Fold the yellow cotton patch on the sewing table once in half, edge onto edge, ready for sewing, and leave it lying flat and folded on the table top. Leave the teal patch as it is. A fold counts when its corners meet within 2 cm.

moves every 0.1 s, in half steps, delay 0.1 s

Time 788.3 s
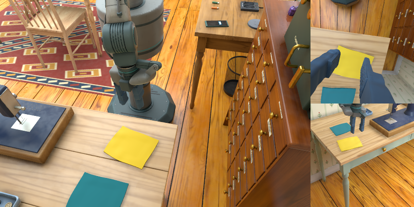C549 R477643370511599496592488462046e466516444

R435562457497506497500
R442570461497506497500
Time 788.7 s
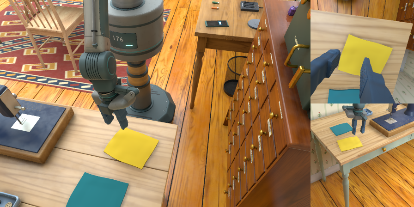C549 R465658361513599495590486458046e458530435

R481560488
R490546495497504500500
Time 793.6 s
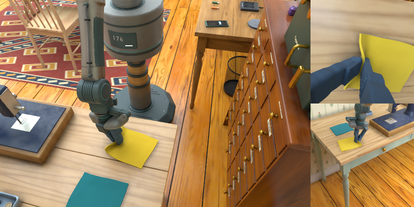C549 R460676360514599493589484456003e455543429

hold
hold
R503490503501500504500
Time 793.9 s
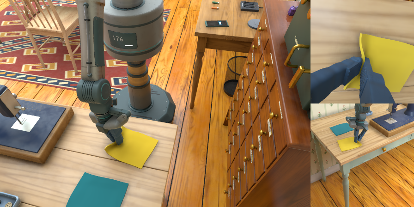C549 R460676360514599493589484456003e455543429

R507474499503500509500
R513462496504500513500
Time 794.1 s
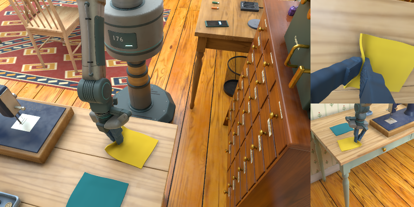C549 R461674360512599494589487456003e457541430

R519458494505500514500
R526460487506500516500
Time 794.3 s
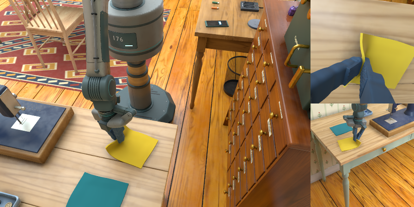C549 R463670359506600496589492456003e460539431

R535464481506500516500
R542474480506500516500
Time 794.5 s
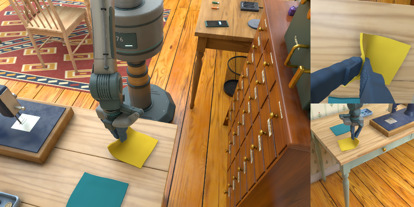C549 R467666357500600499590499456003e464539430

R546484479505500517500
R548496478505500517500
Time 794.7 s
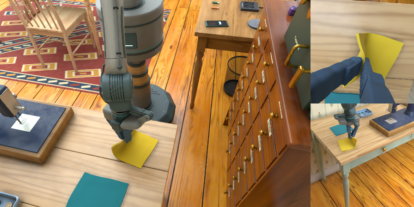C549 R472664354494600501589506456003e469542430

R548506478504500519500
R543516479504500519500
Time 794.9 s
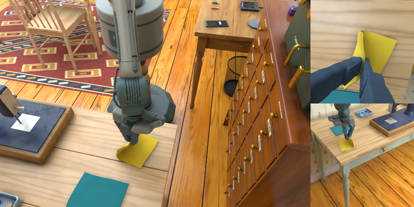C549 R477665351487599503589512456003e475548428

R540522482504502519500
R532524484502502514500
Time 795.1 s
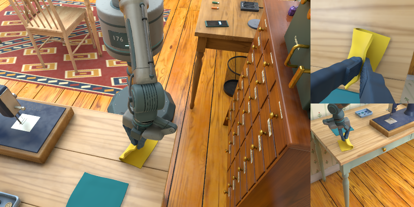C549 R482668349481598505587519455003e480556427

R524524488501500513500
R517518492501500510500
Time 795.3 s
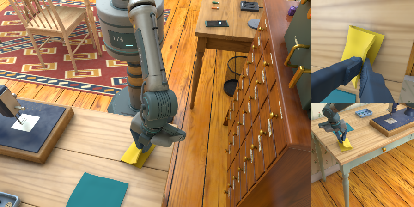C549 R485670347476597505586524455003e483563426

R513514496501500507500
R506506500
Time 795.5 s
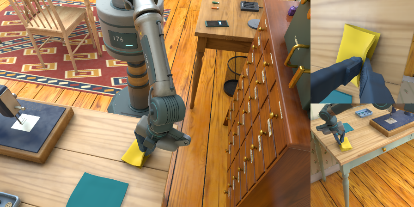C549 R487672346473596506585527455003e485568426

hold
hold
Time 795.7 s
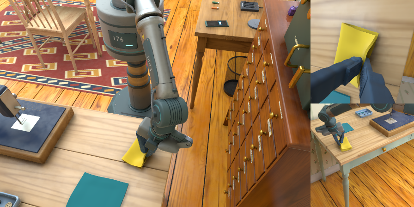C549 R487673346473596506585527456003e485569426

hold
R500496503500500500515
R503496500500500500524
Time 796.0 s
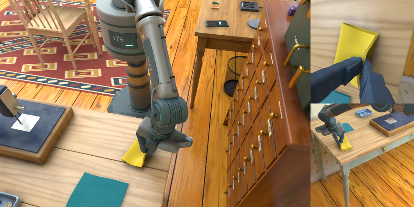C549 R487673346473596506585527456003e485569426

R510496496496500496500
R517494495492498488530
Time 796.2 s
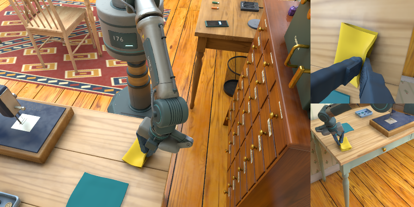C549 R488673346473596506586526455013e485569426

R523484492488498481500
R526472490485498475509
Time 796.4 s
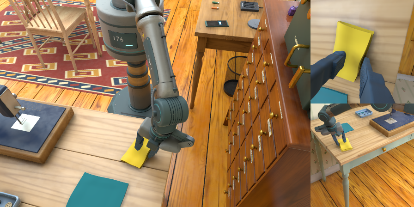C549 R490672345478598502587520455036e484564427

R522454491484498474500
R519438494487498477500
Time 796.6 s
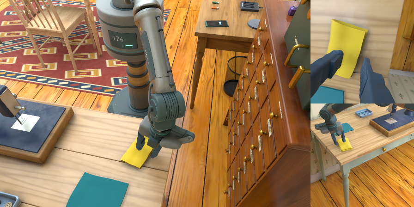C549 R493669343488599496589509455045e483556428

R510420496491498481500
R504414499493498487500
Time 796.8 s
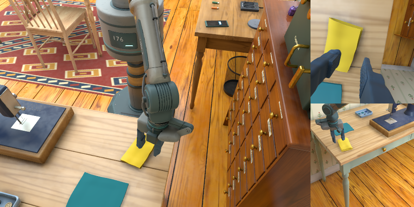C549 R495662342496600492590500456045e481547429

R500420503496500493500
R497438506
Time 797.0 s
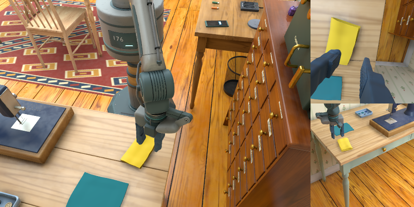C549 R495652342500599489590495456045e480540432

R496464504
hold
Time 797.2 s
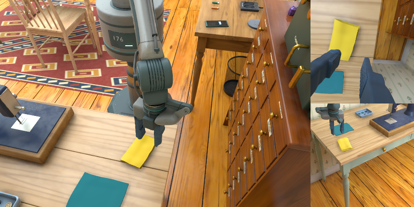C549 R495647342500599489590495456045e479538433

hold
hold
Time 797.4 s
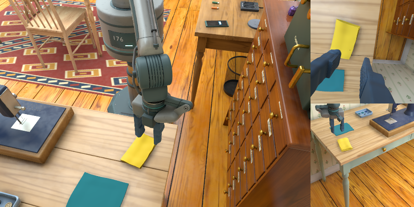C549 R495646342500599489590495456045e479538433

hold
hold
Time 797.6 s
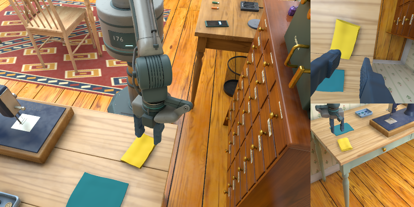C549 R495646342500599489590495456045e479538433

hold
hold
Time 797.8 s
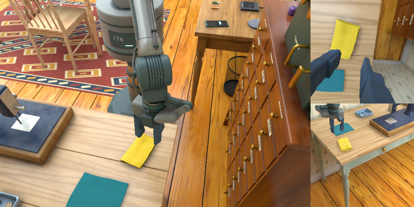C549 R495647342500599489590495456045e479538433

hold
hold
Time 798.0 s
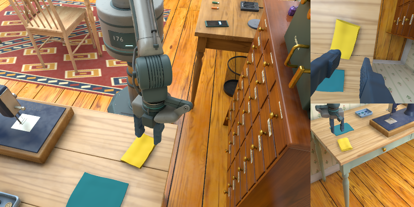C549 R495647342500599489590495456045e479538433

hold
hold
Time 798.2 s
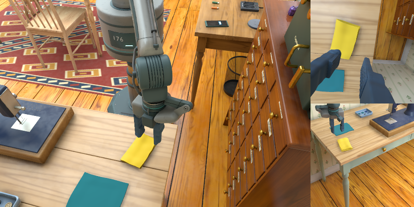C549 R495647342500599489590495456045e479538433

done
